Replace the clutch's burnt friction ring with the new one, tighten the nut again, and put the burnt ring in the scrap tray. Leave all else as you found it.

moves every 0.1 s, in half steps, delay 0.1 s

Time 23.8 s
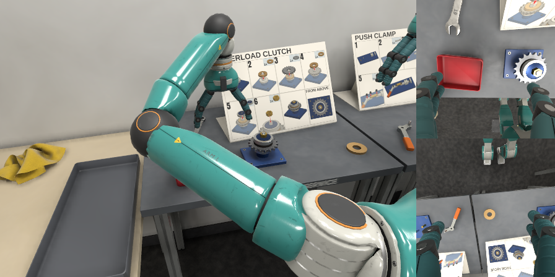C533 R620561399500600500401500488126t500425646i512574647m488574647e684538384 L507590412500600500599500513126t500575645i512426647m488426647e475564353

hold
B500501500
B501505501
B503511501
B504517502
B505522503
B506525503
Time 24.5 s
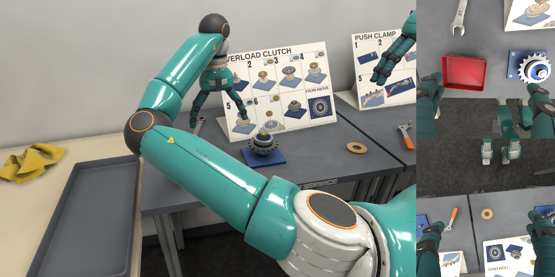C533 R614561400500600500401500487126t500425646i512574647m488574647e677538385 L501590412500600500599500513126t500575645i512426647m488426647e467564353

B507529503
B507532504
B508534504
B508535504
B508536504
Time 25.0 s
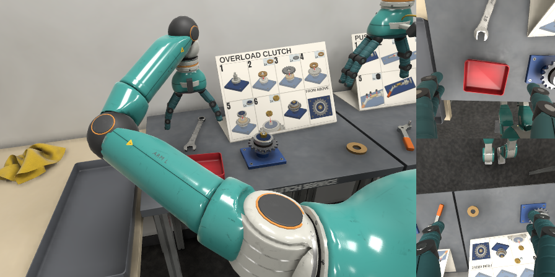C533 R595561402500600500401500486126t500425646i512574647m488574647e657538388 L482590412500600500599500514126t500575645i512426647m488426647e448564353

B508536504
B508535504
B508533504
B507530504
B506526503
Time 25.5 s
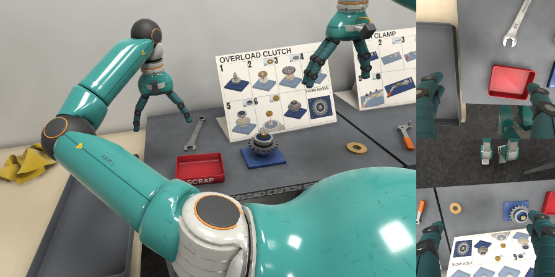C533 R574561403500600500401500484126t500425646i512574647m488574647e637538391 L461590412500600500599500516126t500575645i512426647m488426647e428564353

B505522502
B504518502
B503513502
B502507501
hold
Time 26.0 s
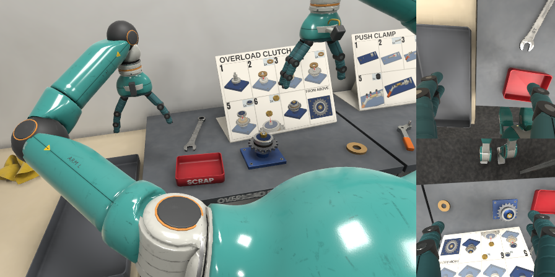C533 R562561404500600500401500484126t500425646i512574647m488574647e627538392 L449590412500600500599500517126t500575645i512426647m488426647e419564352

hold
hold
hold
hold
hold
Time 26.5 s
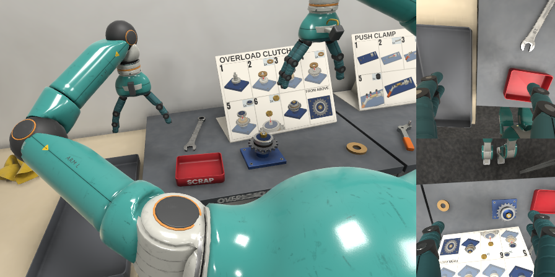C533 R563561404500600500401500484126t500425646i512574647m488574647e627538392 L449590412500600500599500517126t500575645i512426647m488426647e419564352

hold
hold
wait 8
R514510504t500506500i500494500m500494500e516500492 L516502500500510500500t500494500i500506500m500506500e504494502
R532520510t500512500i500488500m500488500e539498481 L534506501500522500500t500488500i500512500m500512500e507486505
R556532518t500511500i500489500m500489500e558502470 L550506501500530500500t500488500i500512500m500512500e512480508
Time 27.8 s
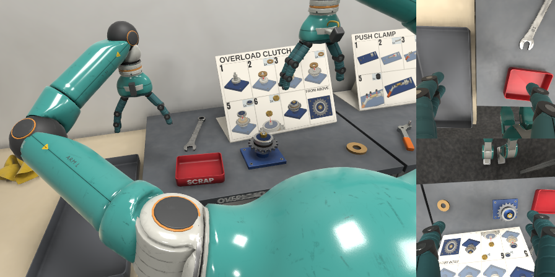C533 R566563405500600500401500484119t500431646i512567647m488567647e631538390 L453591412500600500600500509120t500569646i512432647m488432647e420563353

R570542523t500509499i500490499m500490499e570516472 L558504502500534500500t500490500i500511500m500511500e514474511
R581550524t500507500i500489500m500489500e574534473 L559504503500534500500t500493500i500511500m500511500e519474513
R587554524t500506500i500489500m500489500e574538471 L559502503502534499500t500495500i500511500m500511500e520472515
R587554524t500506500i500488500m500488500e569540467 L562506501500536500500t500495500i500511500m500511500e522484521
R581544524t500507500i500489500m500489500e557532466 L562504501500536500500t500494500i500511498m500511498
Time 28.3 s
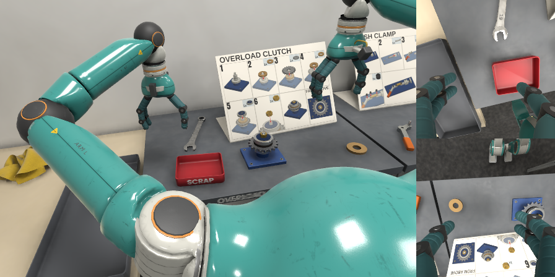C533 R588576412499600500401499484090t500443646i512550647m488550647e650546382 L469592413499600500597501476090t500557646i512449647m488449647e425556357

R563536521t500507500i500489500m500489500 L561506499499536498500t500492499i500511493m500511493
R542524517t500508500i500488500m500488500 L560504500499536498500t500492499i500512488m500512488e525492524
R520512509t500508500i500488500m500488500 L558504502500536500500t500491498i500512486m500512486e528484521
R505504503500500500500t500509500i500489500m500489500 L558504502502536499500t500491495i500511490m500511490e529488523
Rt500509500i500495500m500495500 L557506503500536500500t500491492i500511495m500511495
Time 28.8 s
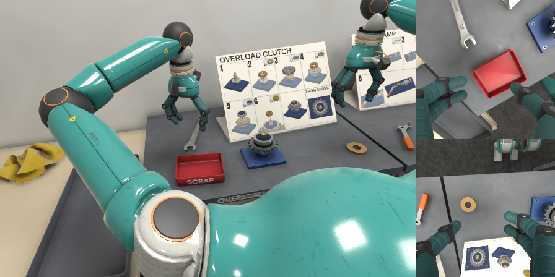C533 R598582415500600500401499483062t500455646i512534647m488534647e657550377 L486593413500600500583500444058t500544644i512469632m488469632e433554364

Rt500509500i500496500m500496500 L556506506500534500500t500490488
Rt500512500 L556504506500534500500t500489489
Rt500505499i500494499m500494499 L555504504500536500500t500490492i500503500m500503500
Rt500502500i500499500m500499500 L557504503502536499500t500493497
Rt500505499i500497499m500497499 L557506503500536497500t500494499
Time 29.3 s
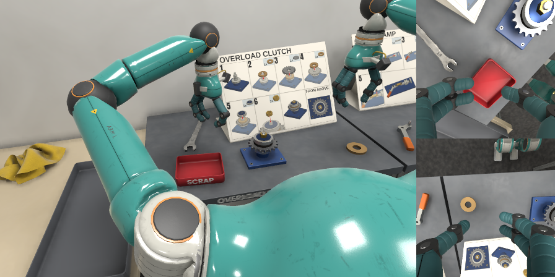C533 R598582415500600500401500483045t500466645i512528646m488528646e657550378 L501594414499600500560500420035t500529630i512477631m488477631e443555373

Rt500503500i500502500m500502500 L558506502499536498500t500505503i500501499m500501499
L559506503500534500500t500497500i500500499m500500499
L559506503500534500500i500499500m500499500
L558506502500536500500i500499500m500499500e543498521
L557506503502536499500e544496519
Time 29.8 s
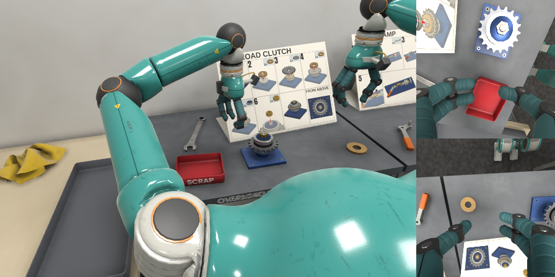C533 R598582415500600500401500483043t500469645i512529646m488529646e657549377 L518596415500600499529500404031t500525630i512477630m488477630e455556380

L557506503502534499500
L558508502500536500500
L558506502500536500500
L555514501500534500500
L551520499502530499500
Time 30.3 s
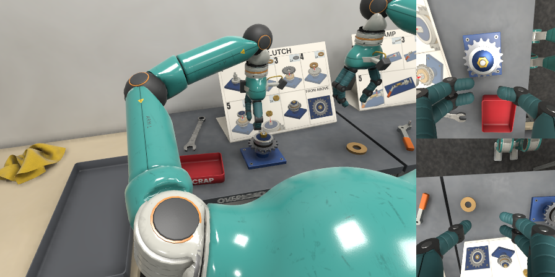C533 R598582415500600500401500483043t500469645i512530646m488530646e657549377 L533598415500600500496500400031t500525630i512477630m488477630e468557384

L537526501502520499500
L521526501500510500500
L508516501
hold
L500500500
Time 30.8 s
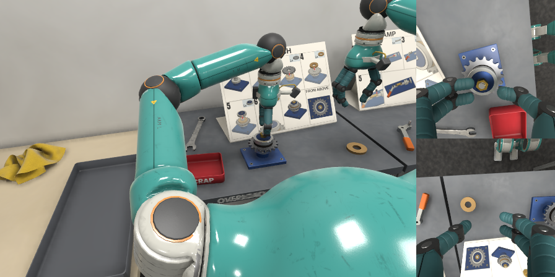C533 R598582415500600500401500483043t500469645i512530646m488530646e657549377 L539603415500600500486500401031t500525630i512477630m488477630e472560386

hold
L498500501500502500500
L497504503500514500500
L494510505500528500500
L495514507500536500500
L495516507500536500500
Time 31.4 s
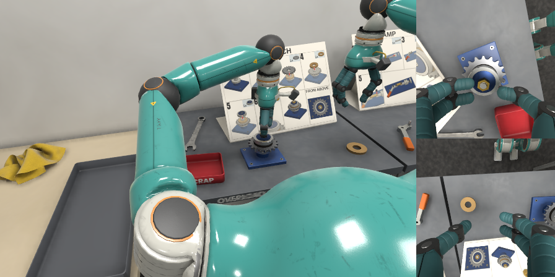C533 R598582415500600500401500483043t500469645i512530646m488530646e657550377 L538605417500600500469500405031t500525630i512477630m488477630e471562386

L495518504500536500500
L496518501500534500500
L498514501500524500500
L500512503500514500500
L501508502
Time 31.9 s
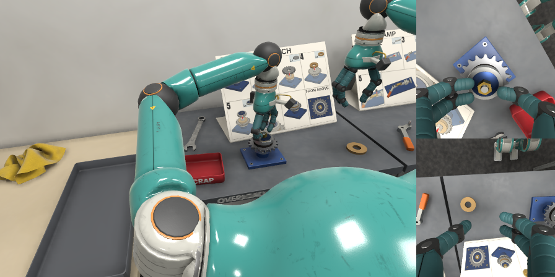C533 R598582415500600500401500483043t500469645i512530646m488530646e657549377 L537609417500600500445500416031t500525630i512477630m488477630e471565387

hold
hold
L502500499500498500500t500496499i500504500m500504500
L503502500500496500500t500489499i500512500m500512500
L503502500500496500500t500489500
L500500500500496500500t500499500i500501500m500501500
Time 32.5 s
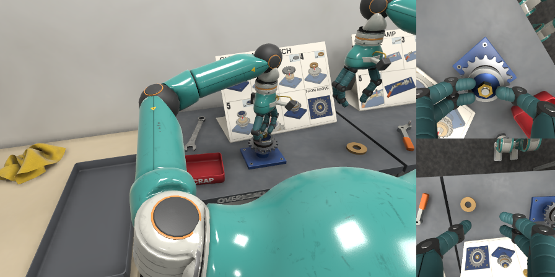C533 R598582415500600500401500483043t500469645i512530646m488530646e657550377 L538610417500600500446500416018t500518629i512483631m488483631e471565387

L500500500500494500500t500502499i500498499m500498499
L500500500500490500500t500498497i500500498m500501498
L502500499500486500500t500490494i500508496m500508496
L500500497500482500500t500491495i500508497
L500500500500474500500t500492497i500507498m500508497
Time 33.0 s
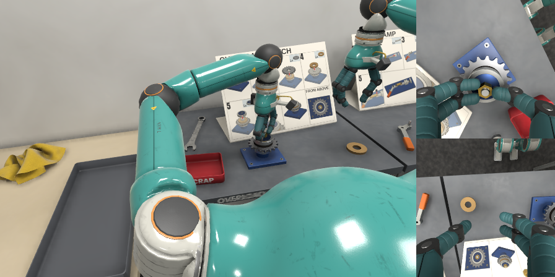C533 R598582415500600500401500483043t500469645i512530646m488530646e657549377 L538610417500600500454500411012t500516628i512487628m488485629e471565387

L500502500500462500500t500494497i500504499m500508497
L500502500500436500500t500493497i500504499e499488496
L497502500500410500500i500504498m500509496
L497502500500398500500
L497502500500396500500t500492497i500506498m500510496
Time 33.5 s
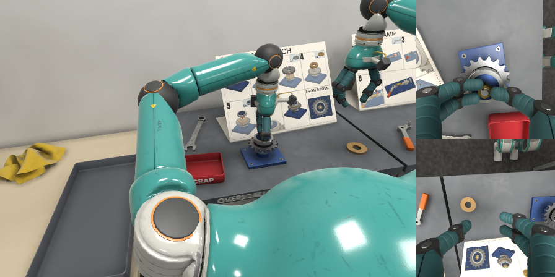C533 R598582415500600500401500483043t500469645i512530646m488530646e657550377 L538610417500600500511500401011t500515628i512489629m488485630e471562386

L497502500500394500500
L497502500500394500500
L497504500500396500500
L499504498499396498500e500486497
L499504498499394498500e499484496
